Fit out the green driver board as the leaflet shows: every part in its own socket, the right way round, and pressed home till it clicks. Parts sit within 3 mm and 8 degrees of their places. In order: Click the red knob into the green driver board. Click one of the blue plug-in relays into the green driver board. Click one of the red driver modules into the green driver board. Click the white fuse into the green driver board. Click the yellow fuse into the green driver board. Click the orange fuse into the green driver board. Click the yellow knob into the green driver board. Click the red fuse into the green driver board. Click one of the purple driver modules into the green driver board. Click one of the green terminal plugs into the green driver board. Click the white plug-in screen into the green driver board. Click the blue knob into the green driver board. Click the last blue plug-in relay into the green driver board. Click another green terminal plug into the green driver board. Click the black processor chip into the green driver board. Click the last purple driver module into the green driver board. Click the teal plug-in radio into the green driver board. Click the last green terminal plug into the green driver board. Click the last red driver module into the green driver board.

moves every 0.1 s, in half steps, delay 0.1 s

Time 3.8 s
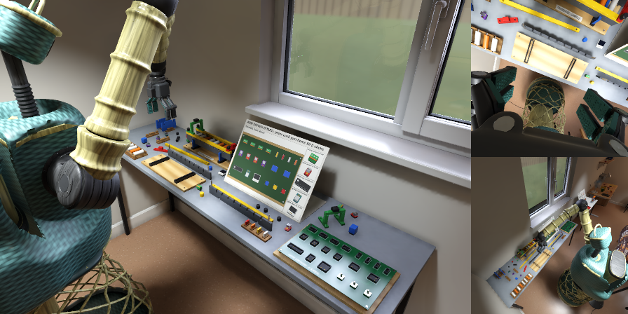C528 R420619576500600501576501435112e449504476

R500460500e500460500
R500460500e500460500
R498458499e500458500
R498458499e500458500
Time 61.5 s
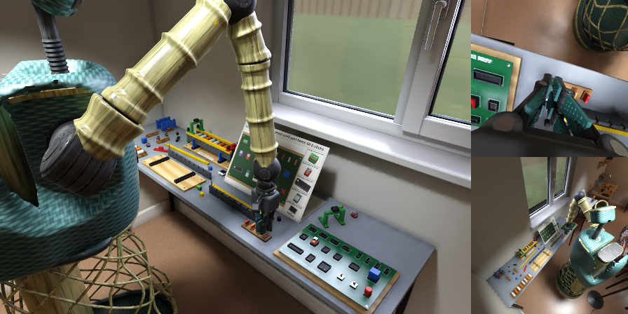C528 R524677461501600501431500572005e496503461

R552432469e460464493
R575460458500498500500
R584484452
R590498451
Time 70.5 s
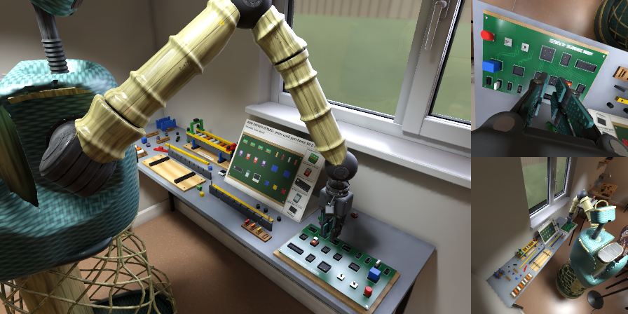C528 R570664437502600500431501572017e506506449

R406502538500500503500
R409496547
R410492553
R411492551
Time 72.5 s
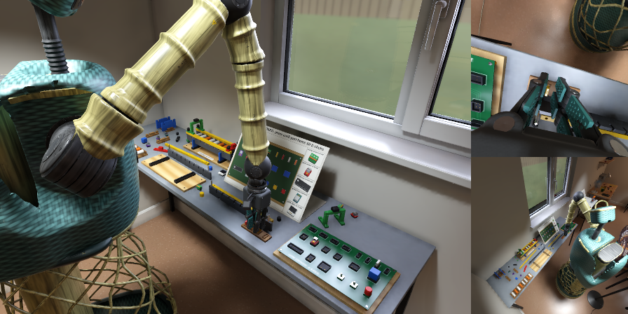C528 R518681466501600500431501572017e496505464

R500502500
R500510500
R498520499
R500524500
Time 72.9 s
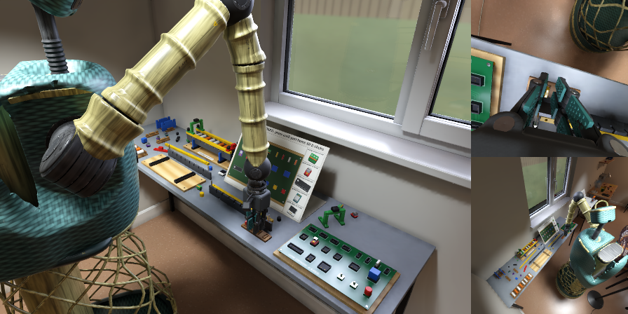C528 R517683466501600500431501572017e497506464

R500524500
R500516500
hold
R499500502
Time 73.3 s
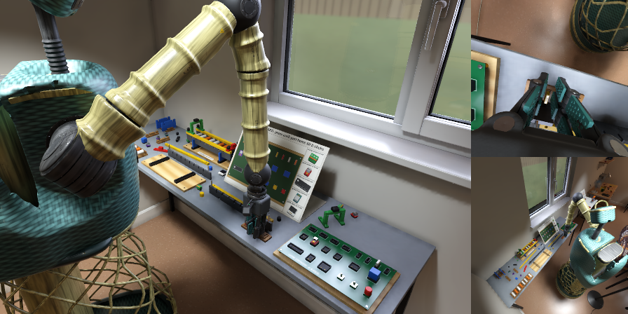C528 R518687466501600500431501572017e501510463

R499500502500500500483
hold
hold
hold
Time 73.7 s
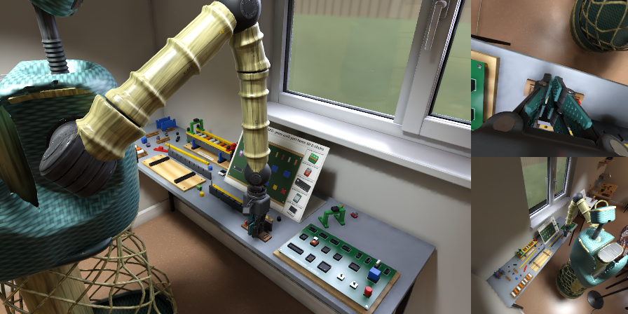C528 R518687466501600500431501572005e501510463

hold
hold
R500476500
R500450500
R501420498
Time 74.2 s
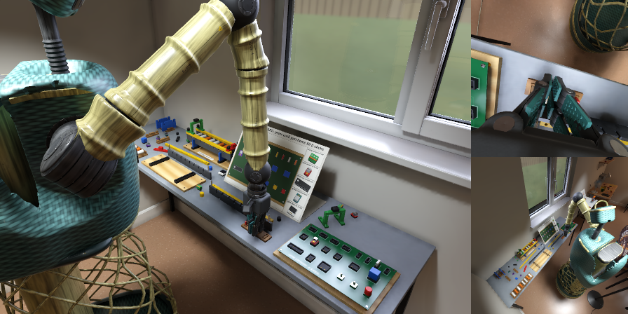C528 R518683466501600500431501572005e500509463

R509406494
R535416479
R563438464499498502500
R583464454
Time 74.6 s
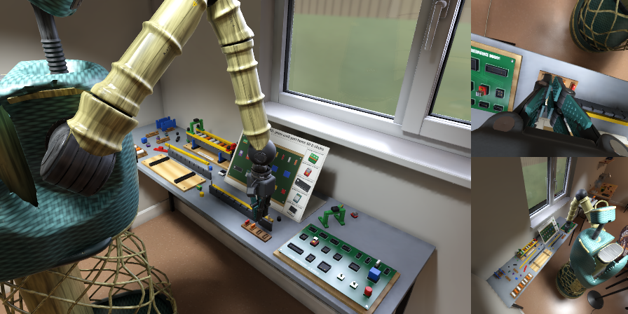C528 R522665463501600500431501572005e485495464

R591484450500496500500
R592500448e549518464
R592506448e552524466
R592508448500498500500e551530470
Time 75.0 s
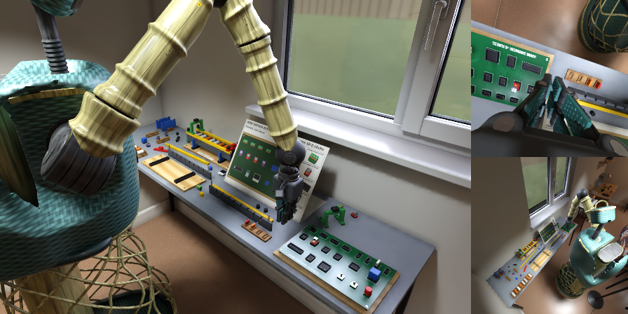C528 R542662452500600500429500571005e490495459

R594504449e546530474
R595498458498502499500e540530482
R596490466498504499500e533530492
R600488471498504499500e532532494
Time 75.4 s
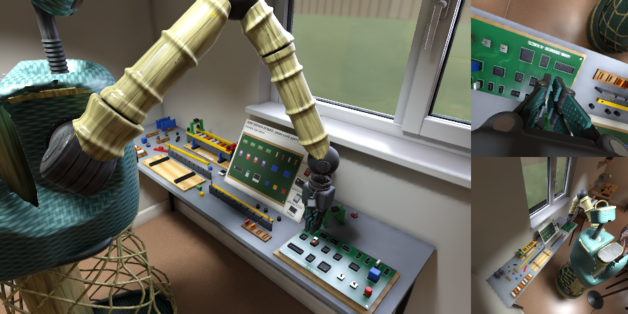C528 R563663441500600500430500571005e500502453

R600492471e535536489
R600502471498500499500e543544485
R593516471
R572536476
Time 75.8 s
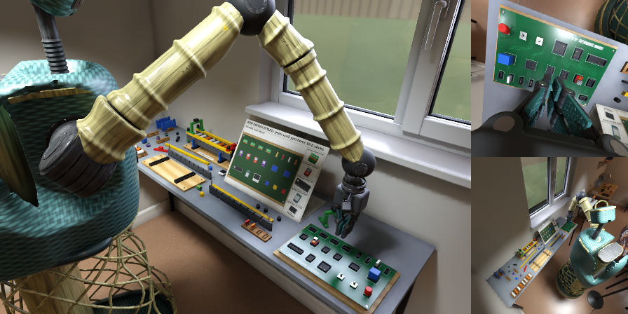C528 R585662435499600499430500572005e508510450

R548554485
R525556496
R509550501
R500536500
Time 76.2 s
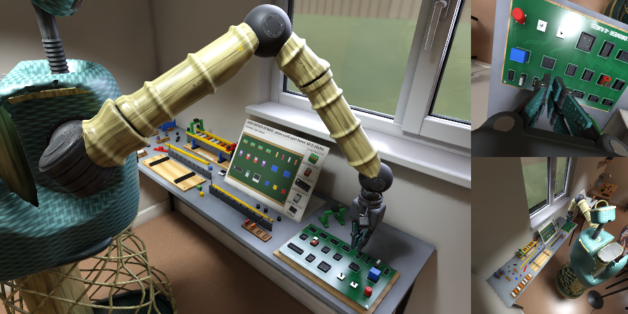C528 R595673432499600499430500572005e518522448

R498524499
R498514499
R497508500
R499502504
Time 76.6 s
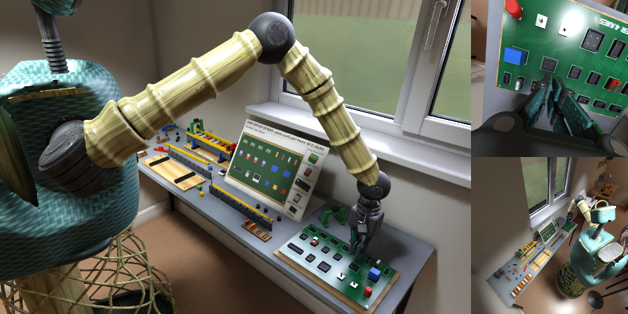C528 R595678432500600499430500572005e520526447

hold
hold
R500500497
hold
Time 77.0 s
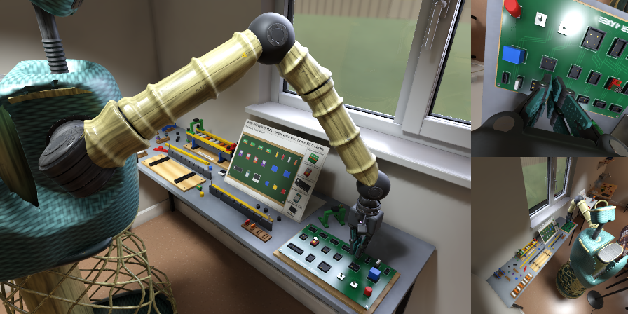C528 R595678432500600499430500572005e520527447

R498502499
R499504502
R498502499
R498500499
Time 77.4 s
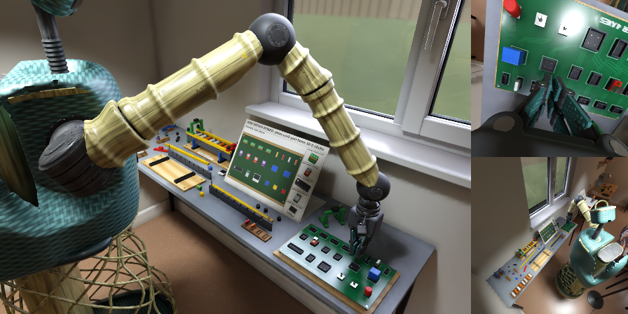C528 R594678432500600499430500572005e521527447

R500500500
hold
hold
hold
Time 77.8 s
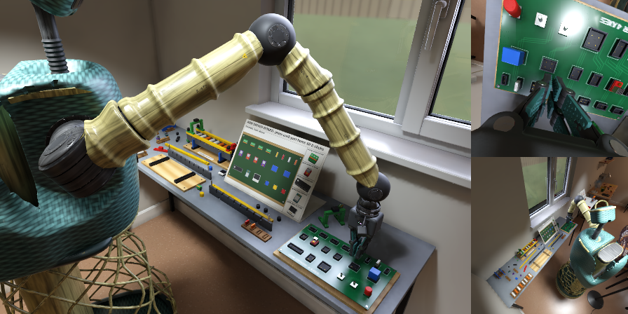C528 R595679432500600499430500572005e521527447

R500508500
R500518500
R502516501
R504506501
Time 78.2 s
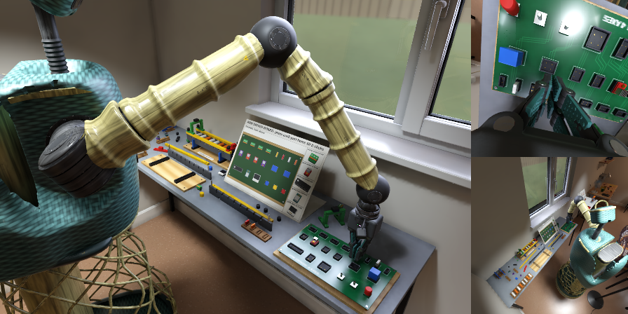C528 R595681432500600499430500572005e522529447

R500504503
R498502503500500497500
R496504502
hold
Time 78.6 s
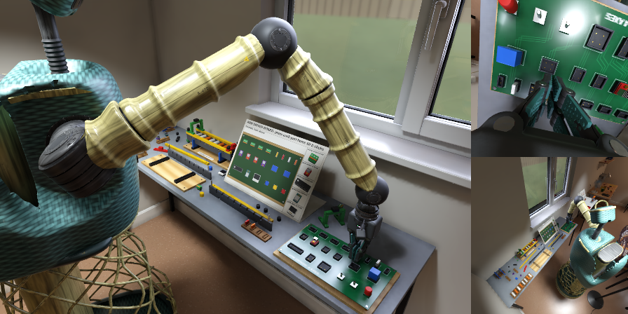C528 R594682432501600499430501572005e522529447

R498504499
R500510497
R500516500
R502522501
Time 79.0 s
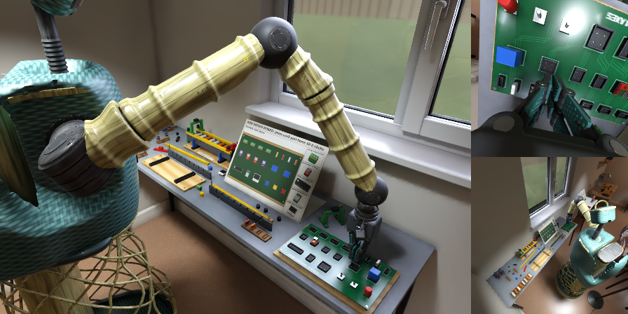C528 R594682432501600500430501572005e522529446

R500524500
R500520500
R500506503
R500492503
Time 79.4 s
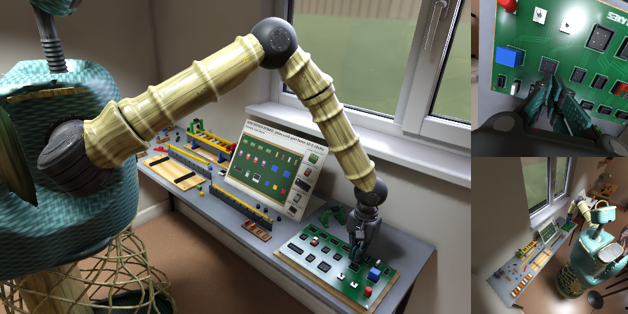C528 R594682432501600500430501572005e522529446

R499490502
R499490502
hold
R500490500
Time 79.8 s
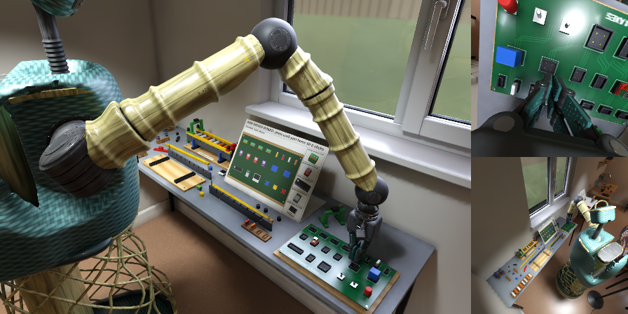C528 R594682432500600499430501572005e522529448

R500490500500500500511
hold
hold
hold
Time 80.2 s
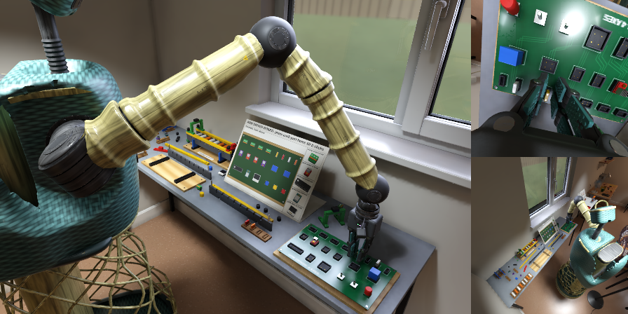C528 R594680432500600499430501572017e521529448

hold
hold
hold
R499476502
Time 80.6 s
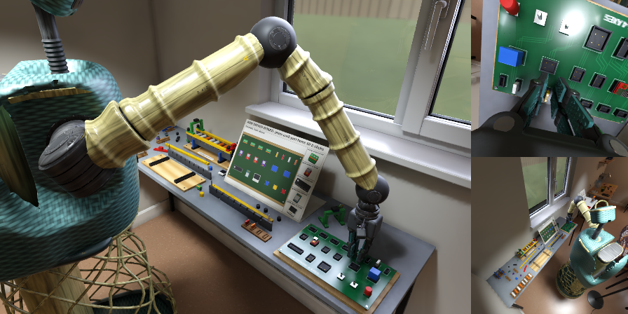C528 R595681432500600499430501572017e521529448

R496450502
R481426506
R459420512
R435438525
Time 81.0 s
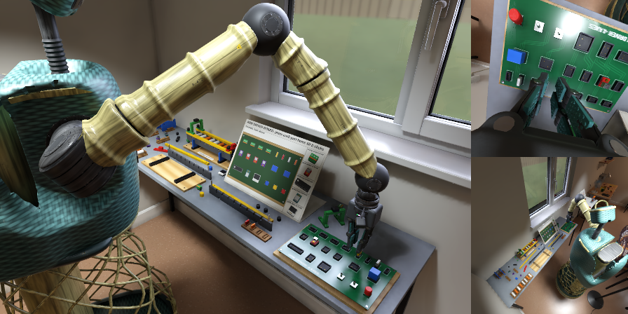C528 R592669433501600499430501572017e517521449

R412466532502500501500
R403490535e455450511
R401502534e459460512
R399510533500498500500e465468514
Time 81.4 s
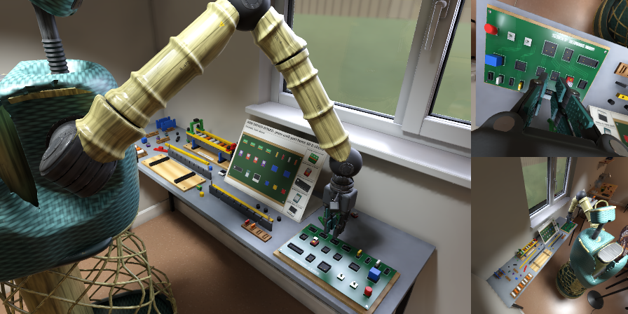C528 R573663440501600500430501572017e506508452

R399512533e468470514
R402508540
R404504547
R407496553
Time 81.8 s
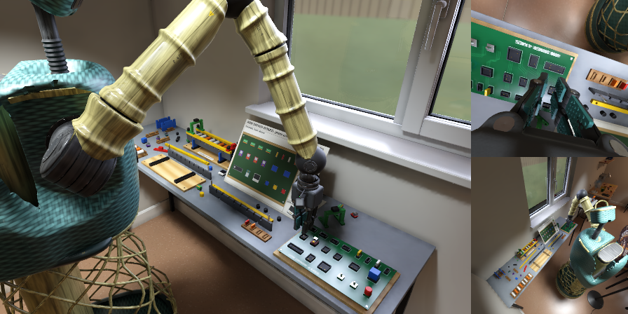C528 R551665448502600500430501571017e498501455

R407494556
R410494559
R413496558502502501500
R416506558
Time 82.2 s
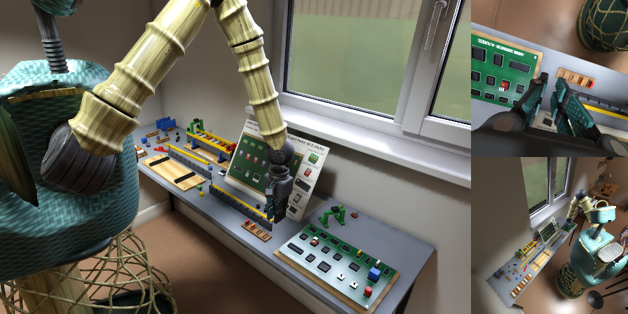C528 R531664460502600500430502571017e487496463

R419518557
R434538546
R455552531
R478554516
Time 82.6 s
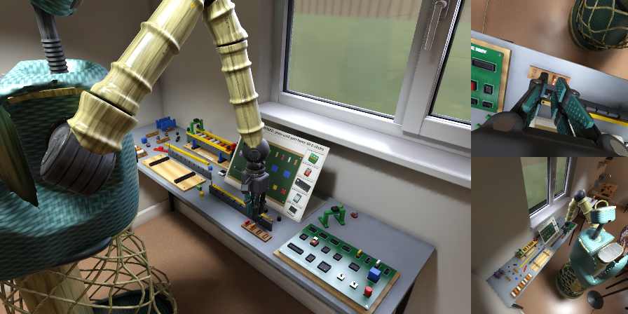C528 R515670471502600500431501572017e481496470

R491548506
R497536500
R499524502
R499514502
